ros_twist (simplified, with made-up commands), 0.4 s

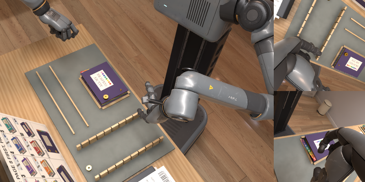R 378 -366 175, 0 0 -100, -31 95 0, 18, tips 17 22 108, 26 70 109, 6 44 75, -13 40 66. L 437 84 253, -52 -77 -38, -38 -20 90, 57, tips 17 3 124, 28 -98 125, 6 -44 75, -13 -40 67. Camera 903 357 1091, -47 -31 -83, -63 77 6

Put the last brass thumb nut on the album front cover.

right_twist: {linear: {x: 0.000, y: 0.000, z: 0.000}, angular: {x: 0.00, y: 0.00, z: 0.00}}
right_gripper: {position: 0.018}
right_thumb: {thumb_x: 0.000, thumb_y: 0.000, thumb_z: 0.000}
right_index: {index_x: 0.000, index_y: 0.000, index_z: 0.000}
right_middle: {middle_x: 0.000, middle_y: 0.000, middle_z: 0.000}
right_ring: {ring_x: 0.000, ring_y: 0.000, ring_z: 0.000}
left_twist: {linear: {x: 0.062, y: -0.011, z: -0.040}, angular: {x: 0.09, y: -0.42, z: -0.44}}
left_gripper: {position: 0.029}
left_thumb: {thumb_x: 0.001, thumb_y: -0.036, thumb_z: -0.037}
left_index: {index_x: -0.003, index_y: 0.039, index_z: -0.035}
left_middle: {middle_x: 0.000, middle_y: 0.000, middle_z: 0.000}
left_ring: {ring_x: 0.000, ring_y: 0.000, ring_z: 0.000}
